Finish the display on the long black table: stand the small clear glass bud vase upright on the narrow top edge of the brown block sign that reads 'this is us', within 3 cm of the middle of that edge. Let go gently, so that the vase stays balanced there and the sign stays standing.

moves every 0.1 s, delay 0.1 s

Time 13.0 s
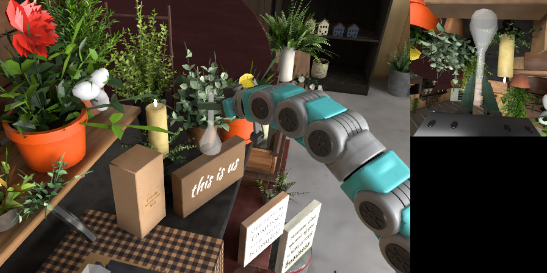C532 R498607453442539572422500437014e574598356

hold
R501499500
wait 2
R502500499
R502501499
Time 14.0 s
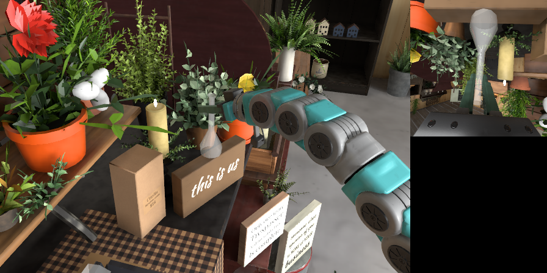C532 R499609452442539571423500437014e575598355

R501501500
R502500500
R502500500
R501500499
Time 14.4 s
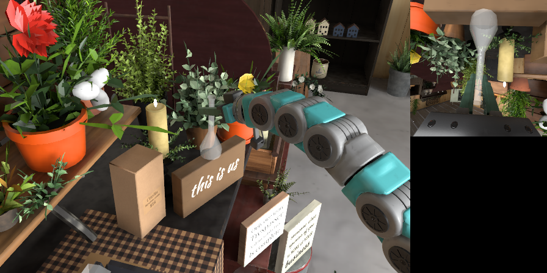C532 R499610452442539571422500437014e575598355

R501501499
hold
R502500500
R502501500
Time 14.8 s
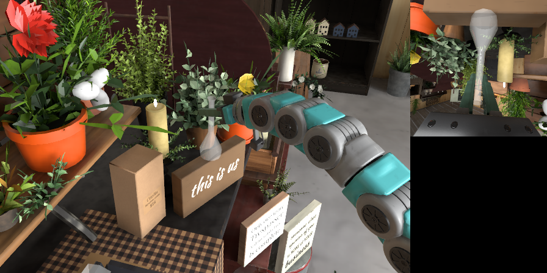C532 R499611452442539571422500437014e575598354

R502502500
R501499500
hold
hold
hold
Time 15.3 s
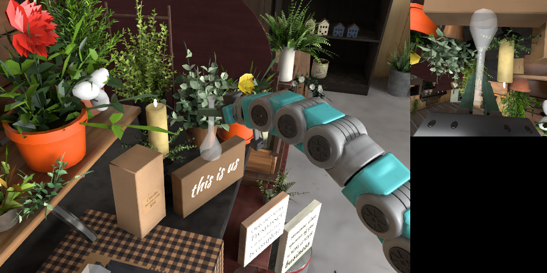C532 R499611452442539571422500437014e575598355

hold
hold
R502499500500500500522
hold
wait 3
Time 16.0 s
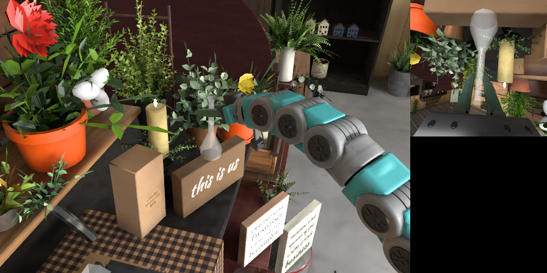C532 R499611452442539571422500437025e575598355

hold
R501499499500500500540
R503497497500500500540
R507495494500500500535
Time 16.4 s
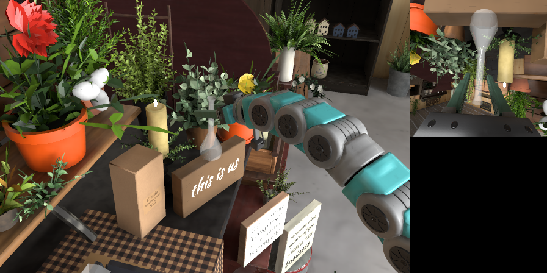C532 R499611452442539571422500437045e575598355

R512492487
R516489481
R520485475
R524483471
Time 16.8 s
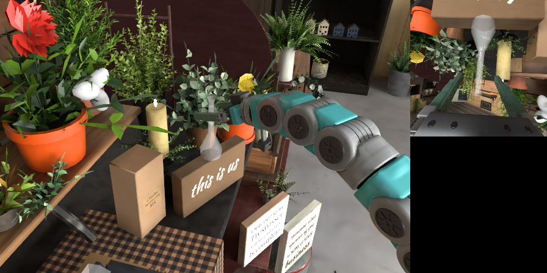C532 R503608447442539571422500437079e579596349

R525482470
R521486474
R516490481
R512491486
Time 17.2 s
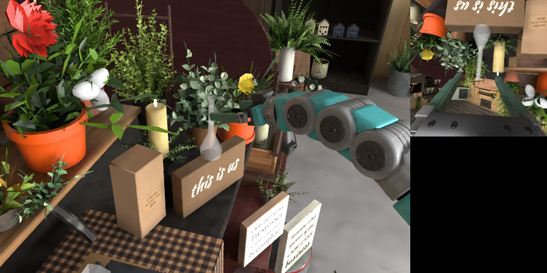C532 R513601435442539572422500437080e588591337

R508495492
R504498497
hold
hold
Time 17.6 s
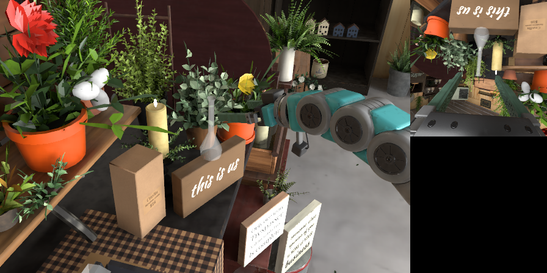C532 R516599431442539571422500437080e590590333

hold
hold
hold
hold
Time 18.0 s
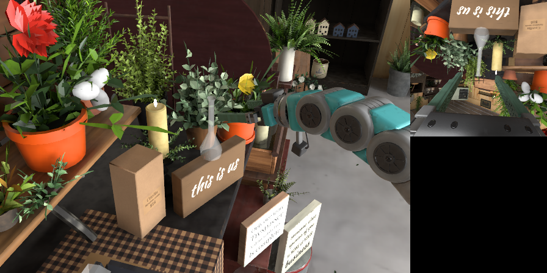C532 R516599431442539571422500437080e590590333

hold
hold
hold
hold
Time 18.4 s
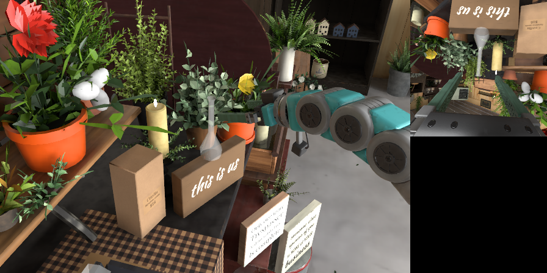C532 R516599431442539571422500437080e590590333

done
